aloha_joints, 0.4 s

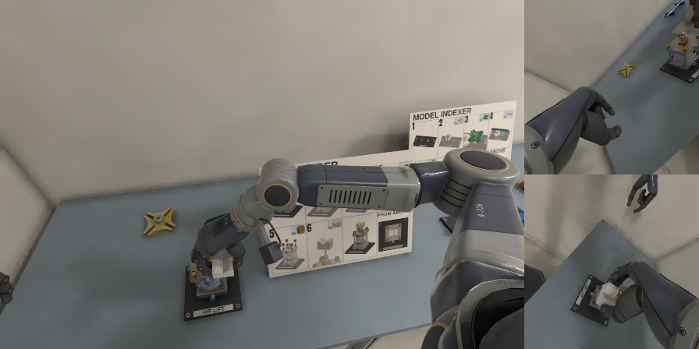R joints 43 83 -95 108 93 -52 -18, 395 -29 172, -1 0 -100, 17 99 0, 36, tips 15 20 124, 24 71 125, 6 71 125, -10 43 56, -22 42 51. L joints 98 85 -83 118 89 -61 -1, 398 333 232, 0 0 -100, -94 34 0, 12, tips 15 -28 124, 15 -66 125, 7 -44 74, -10 -40 66, -21 -39 60. Torso joints 654. Base. Head -18 42. Camera 113 -25 672, 71 -23 -67, -31 -95 0
[1.708, 1.481, -1.451, 2.053, 1.553, -1.066, -0.014, 0.12, 0.015, -0.028, 0.124, 0.015, -0.066, 0.125, 0.007, -0.044, 0.074, -0.010, -0.040, 0.066, -0.021, -0.039, 0.060, 0.743, 1.453, -1.656, 1.892, 1.618, -0.906, -0.309, 0.38, 0.015, 0.020, 0.124, 0.024, 0.071, 0.125, 0.006, 0.071, 0.125, -0.010, 0.043, 0.056, -0.022, 0.042, 0.051, 0.654, 0.000, 0.000, 0.000, -0.313, 0.733]

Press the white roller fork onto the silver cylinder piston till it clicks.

[1.711, 1.481, -1.449, 2.056, 1.555, -1.067, -0.015, 0.12, 0.015, -0.028, 0.124, 0.015, -0.066, 0.125, 0.007, -0.043, 0.074, -0.010, -0.040, 0.066, -0.021, -0.039, 0.059, 0.555, 1.453, -1.585, 1.643, 1.704, -0.966, -0.430, 0.22, 0.017, 0.050, 0.115, 0.022, 0.055, 0.121, 0.006, 0.056, 0.120, -0.011, 0.043, 0.055, -0.022, 0.042, 0.051, 0.654, 0.000, 0.000, 0.000, -0.310, 0.733]
